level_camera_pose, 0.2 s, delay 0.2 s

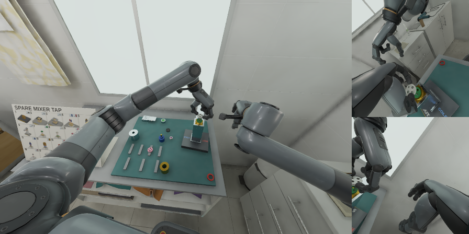R 263 354 378, 12 94 31, 34 -33 88, 65, tips 17 6 123, 27 87 125, 6 88 124, -13 41 67. L 121 386 426, -7 100 2, -91 -7 42, 12, tips 17 -26 108, 26 -64 109, 6 -45 64, -13 -42 57. Base. Head 15 43. Camera 598, 0 68 74, 100 0 0
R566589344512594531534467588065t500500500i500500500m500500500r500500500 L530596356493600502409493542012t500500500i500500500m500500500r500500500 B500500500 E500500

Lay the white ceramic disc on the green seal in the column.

Rr500500499 L530597356491600503409491541000t501494497i500506497m500501501
